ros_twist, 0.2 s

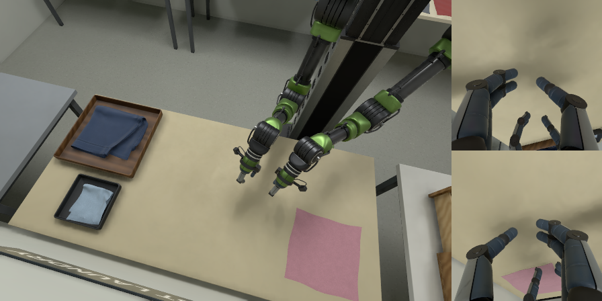R 596 -374 107, 9 3 -100, -89 46 -6, 30, tips 0 -24 145, 12 23 147, -12 23 147. L 612 -253 107, 6 -12 -99, 91 -39 10, 30, tips 0 24 146, 12 -23 146, -12 -23 147. Base. Camera 975 -393 1016, -46 -10 -88, -26 96 3

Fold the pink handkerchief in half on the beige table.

right_twist: {linear: {x: 0.026, y: 0.037, z: -0.001}, angular: {x: -0.01, y: 0.01, z: 0.07}}
right_gripper: {position: 0.034}
right_thumb: {thumb_x: 0.000, thumb_y: -0.009, thumb_z: 0.000}
right_index: {index_x: 0.000, index_y: 0.007, index_z: -0.002}
right_middle: {middle_x: 0.000, middle_y: 0.005, middle_z: 0.000}
left_twist: {linear: {x: 0.026, y: 0.053, z: 0.000}, angular: {x: 0.01, y: 0.00, z: 0.06}}
left_gripper: {position: 0.034}
left_thumb: {thumb_x: 0.000, thumb_y: 0.005, thumb_z: 0.000}
left_index: {index_x: 0.000, index_y: -0.005, index_z: 0.000}
left_middle: {middle_x: 0.000, middle_y: -0.006, middle_z: 0.000}
cmd_vel: {linear: {x: 0.000, y: 0.000}, angular: {z: 0.00}}
